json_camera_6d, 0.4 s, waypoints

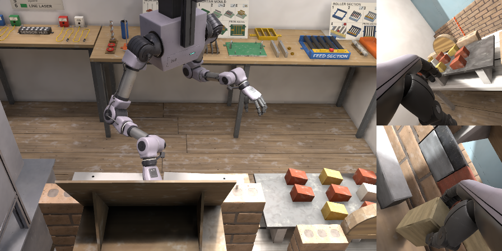R -150 306 1456, -23 89 39, 53 45 -72, 50, tips 15 13 125, 23 79 125, 5 79 125, -14 80 121, -33 72 109. L 359 -76 1872, 19 90 39, -62 -20 76, 85, tips 15 3 125, 25 -97 126, 5 -97 126, -15 -97 122, -38 -94 107. Base. Camera 1297, 3 -78 -63
{"right": {"position": [-0.150, 0.306, 1.456], "rotation": [0.818, -0.046, 0.573, 0.529, 0.453, -0.718], "gripper": 0.050, "thumb": [0.015, 0.013, 0.125], "index": [0.023, 0.079, 0.125], "middle": [0.005, 0.079, 0.125], "ring": [-0.014, 0.080, 0.121], "little": [-0.033, 0.072, 0.109]}, "left": {"position": [0.359, -0.076, 1.872], "rotation": [-0.758, 0.389, -0.523, -0.624, -0.200, 0.755], "gripper": 0.085, "thumb": [0.015, 0.003, 0.125], "index": [0.025, -0.097, 0.126], "middle": [0.005, -0.097, 0.126], "ring": [-0.015, -0.097, 0.122], "little": [-0.038, -0.094, 0.107]}, "base": [0.000, 0.000, 0.000]}

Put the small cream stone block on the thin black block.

{"right": {"position": [-0.073, 0.198, 1.352], "rotation": [0.885, 0.045, 0.464, 0.383, 0.497, -0.779], "gripper": 0.036, "thumb": [0.018, 0.050, 0.115], "index": [0.021, 0.059, 0.121], "middle": [0.005, 0.066, 0.122], "ring": [-0.014, 0.076, 0.121], "little": [-0.033, 0.072, 0.109]}, "left": {"position": [0.359, -0.076, 1.872], "rotation": [-0.758, 0.389, -0.523, -0.624, -0.200, 0.755], "gripper": 0.085, "thumb": [0.015, 0.003, 0.125], "index": [0.025, -0.097, 0.126], "middle": [0.005, -0.097, 0.126], "ring": [-0.015, -0.097, 0.122], "little": [-0.038, -0.095, 0.107]}, "base": [0.000, 0.000, 0.000]}
